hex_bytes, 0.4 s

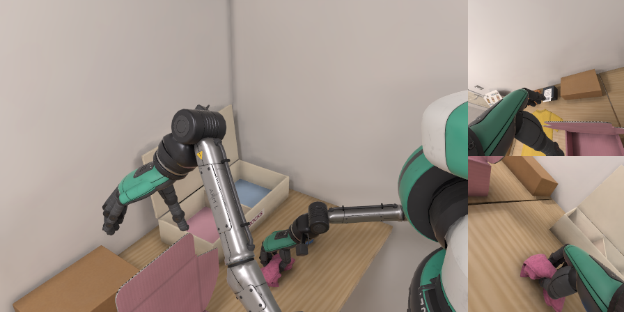R 88 898 915, 0 100 0, -94 0 34, 5, tips 16 38 123, 19 59 125, 5 57 125, -13 54 122, -28 55 109. L -159 483 612, 0 100 0, 99 0 -15, 96, tips 15 12 123, 21 -106 124, 4 -106 125, -13 -107 122, -28 -104 102. Base. Camera 913, -1 50 86, 100 3 0

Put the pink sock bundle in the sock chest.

80181B5BD800800800FFF7E974487C80785D83A7FC81C8207FE7EF7FC7FE7F2800800800800800800800000800800800800800800800800800800800800800800800800800800
